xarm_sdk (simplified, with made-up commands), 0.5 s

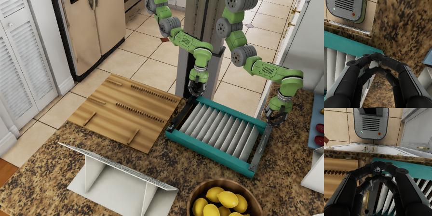R 313 121 82, 0 0 -100, -11 99 0, 0, tips 18 -4 145, 18 5 146, -18 5 146, -18 -4 146. L 347 518 93, 1 0 -100, -23 97 0, 0, tips 19 3 146, 18 -6 146, -18 -4 146, -18 5 146. Base. Camera 1360 385 1053, -64 -28 -72, -43 90 3
right.set_servo_cartesian([313.5, 120.9, 82.2, -179.9, -0.1, -173.9])
right.set_gripper_position(0)
right.move_thumb(18.5, -4.1, 145.0)
right.move_index(18.4, 4.6, 146.0)
right.move_middle(-18.4, 4.9, 146.2)
right.move_ring(-18.4, -3.9, 145.6)
left.set_servo_cartesian([346.9, 518.3, 92.6, 179.9, 0.5, -166.7])
left.set_gripper_position(0)
left.move_thumb(19.0, 2.8, 145.6)
left.move_index(18.4, -6.0, 145.7)
left.move_middle(-18.4, -4.0, 145.5)
left.move_ring(-18.4, 4.8, 146.4)
base.move(0.0, 0.0, 0.0)

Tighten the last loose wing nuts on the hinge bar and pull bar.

right.set_servo_cartesian([313.5, 122.1, 91.9, -180.3, 0.2, -105.5])
right.move_thumb(18.5, 26.5, 122.9)
right.move_index(18.4, -39.2, 109.3)
right.move_middle(-18.4, -38.8, 108.5)
right.move_ring(-18.4, 38.9, 109.1)
left.set_servo_cartesian([347.4, 518.7, 90.3, 180.4, -0.1, -98.3])
left.set_gripper_position(1)
left.move_thumb(18.7, -28.2, 122.5)
left.move_index(18.4, 37.2, 109.7)
left.move_middle(-18.4, 38.5, 108.9)
left.move_ring(-18.4, -39.4, 108.4)
base.move(0.0, 0.1, 0.0)
